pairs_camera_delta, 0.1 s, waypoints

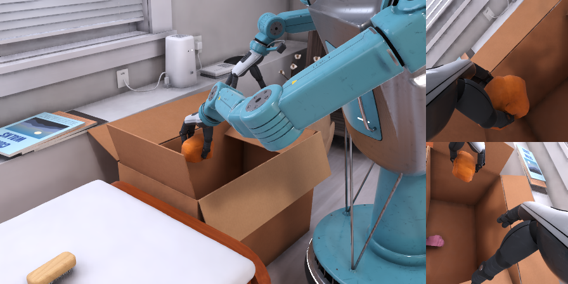R 110 -145 1368, 18 89 42, -97 22 -5, 96, tips 15 -12 123, 21 106 124, 4 106 125. L -47 18 1216, -9 86 50, 67 42 -61, 39, tips 15 -15 124, 21 -69 125, 5 -68 125. Camera 989, 0 -91 -40

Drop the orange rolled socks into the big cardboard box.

R: position x=+0 y=+0 z=-1 rotation rx=+0.0 ry=-0.1 rz=+0.1 | L: position x=+1 y=+49 z=+23 rotation rx=+0.2 ry=-0.3 rz=-0.1 grip=-14 thumb thumb_x=+0 thumb_y=-14 thumb_z=-1 index index_x=+0 index_y=+7 index_z=-2 middle middle_x=+0 middle_y=+6 middle_z=-2
